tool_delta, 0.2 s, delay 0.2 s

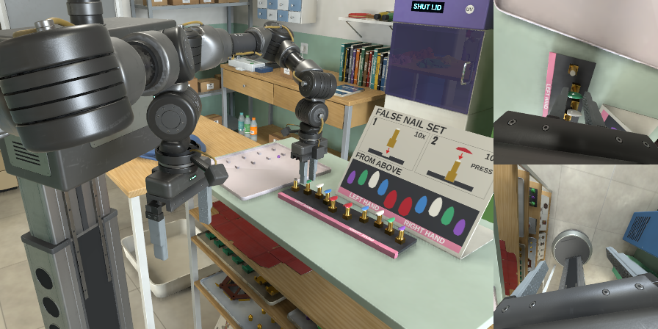R -106 392 612, 0 100 0, -49 0 -87, 110. L 182 571 1193, 0 100 -1, 77 1 63, 28. Base. Camera 1489, 0 40 92, 100 1 0

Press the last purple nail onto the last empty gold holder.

L502501498500500504515 B500500500
